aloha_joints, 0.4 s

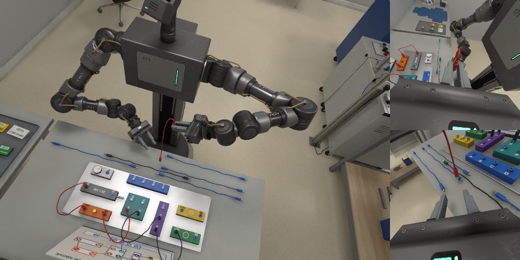R joints 40 33 -108 133 28 -49 -151, 321 19 891, 43 75 -50, 87 -49 0, 39. L joints 117 64 -108 132 -22 36 -94, 373 146 1213, -16 -87 -46, -98 18 0, 12. Torso joints 781. Base. Camera 885 224 1986, -56 0 -83, -24 96 16
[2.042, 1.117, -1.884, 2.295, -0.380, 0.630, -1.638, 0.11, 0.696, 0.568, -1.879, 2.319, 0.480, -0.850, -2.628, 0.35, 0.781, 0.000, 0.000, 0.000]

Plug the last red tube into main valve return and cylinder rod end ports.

[2.040, 1.115, -1.884, 2.291, -0.379, 0.631, -1.640, 0.00, 0.780, 0.501, -1.876, 2.252, 0.388, -0.868, -2.475, 0.35, 0.781, 0.000, 0.000, 0.000]
